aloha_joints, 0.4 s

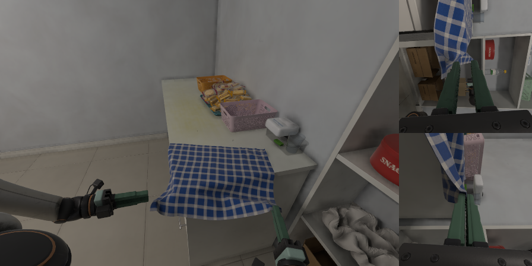R joints 53 29 -104 106 -51 -64 -154, 492 6 758, 90 43 0, 4 -9 100, 2. L joints 48 100 -113 101 40 65 -72, 313 387 759, 74 -66 -10, 8 -5 100, 18. Torso joints 197. Head 32 33. Camera 116 47 1237, 71 45 -54, 53 -85 0
[0.838, 1.744, -1.965, 1.755, 0.697, 1.129, -1.248, 0.23, 0.929, 0.503, -1.814, 1.842, -0.895, -1.122, -2.686, 0.02, 0.197, 0.560, 0.575]

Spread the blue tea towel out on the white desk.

[0.838, 1.744, -1.965, 1.755, 0.697, 1.130, -1.249, 0.32, 0.929, 0.503, -1.814, 1.842, -0.895, -1.123, -2.686, 0.06, 0.197, 0.558, 0.574]
